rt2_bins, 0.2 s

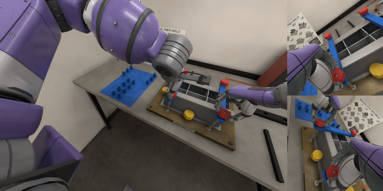R 490 -100 150, 1 0 -100, 62 78 0, 28, tips 15 25 124, 24 67 125, 7 69 125, -10 40 61. L 489 94 148, 1 0 -100, -100 -9 -1, 28, tips 15 -25 124, 24 -68 125, 6 -68 125, -10 -41 61. Base. Camera 171 42 438, 60 36 -71, 52 -85 0

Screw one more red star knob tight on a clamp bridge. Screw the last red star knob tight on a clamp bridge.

0 128 127 127 127 128 66 219 128 128 128 128 128 128 128 128 128 128 128 127 129 127 128 127 129 67 219 128 128 128 128 128 128 128 128 128 128 128 127 128 128 128
